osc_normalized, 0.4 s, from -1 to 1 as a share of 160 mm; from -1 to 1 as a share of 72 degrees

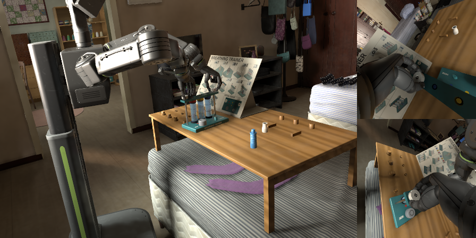R 442 -100 374, -2 -3 -100, 53 85 -3, 21, tips 11 24 104, 18 59 105, 3 57 105, -11 53 102, -23 54 92. L 602 -43 374, -1 1 -100, -98 21 1, 21, tips 13 -21 104, 20 -54 105, 6 -55 105, -8 -34 53, -18 -33 48. Base. Camera 107 -1346 698, 22 92 -31, 96 -26 -10

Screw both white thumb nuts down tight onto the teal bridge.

[-0.001, 0.004, 0.003, 0.000, -0.003, -0.631, 0.85, 0.000, 0.000, 0.000, 0.002, -0.007, 0.000, 0.002, -0.011, -0.001, 0.000, -0.006, 0.000, 0.000, 0.000, 0.000, 0.002, 0.000, 0.004, 0.001, 0.002, -0.624, 0.86, 0.000, 0.000, 0.000, 0.000, 0.000, 0.000, -0.004, 0.006, 0.001, 0.001, 0.000, -0.014, -0.003, -0.001, -0.017, 0.000, 0.000, 0.000]
